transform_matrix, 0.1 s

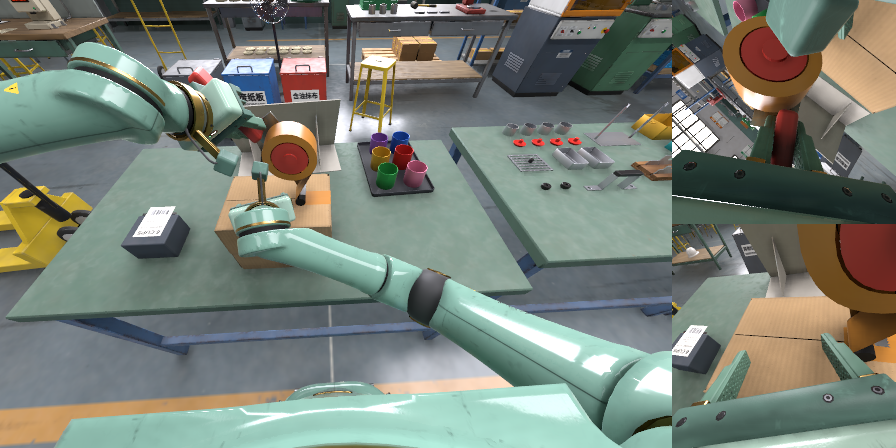R 510 145 980, 81 27 -53, 31 -95 0, 90. L 555 130 1136, 74 -36 -57, 0 85 -53, 22. Base. Head -3 52. Camera 144 -4 1358, 62 -4 -79, -6 -100 0
right matrix: 0.501 0.313 0.807 0.510 0.162 -0.950 0.268 0.145 0.850 -0.004 -0.526 0.980; gripper: 0.090
left matrix: -0.670 0.001 0.743 0.555 -0.394 0.847 -0.357 0.130 -0.629 -0.532 -0.567 1.136; gripper: 0.022
base: 0.000 0.000 0.000
head: -0.057 0.906

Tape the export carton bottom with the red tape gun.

right matrix: 0.517 0.195 0.833 0.484 0.100 -0.981 0.168 0.140 0.850 -0.003 -0.527 0.978
left matrix: -0.670 0.001 0.742 0.558 -0.395 0.847 -0.357 0.146 -0.629 -0.532 -0.567 1.133; gripper: 0.000
head: -0.059 0.905
